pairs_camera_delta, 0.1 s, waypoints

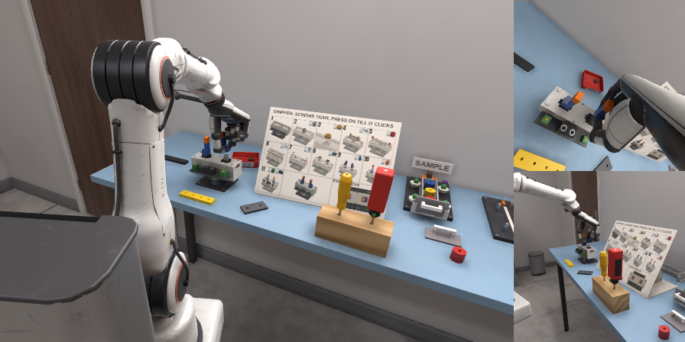R -101 -65 1087, 3 94 35, 47 -33 82, 7, tips 25 46 154, 25 83 156, 9 64 90, -15 60 80, -31 60 72. Base. Camera 1391, 2 -89 -46

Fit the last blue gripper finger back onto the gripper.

position x=-1 y=+5 z=+3 rotation rx=-3.6 ry=+0.0 rz=-1.2 grip=-7 thumb thumb_x=+1 thumb_y=+11 thumb_z=-4 index index_x=+2 index_y=-10 index_z=-5 middle middle_x=+0 middle_y=+0 middle_z=+0 ring ring_x=+0 ring_y=+0 ring_z=+0 little little_x=+1 little_y=+0 little_z=+0 | base forward=+0 left=+0 turn_left=+0.0
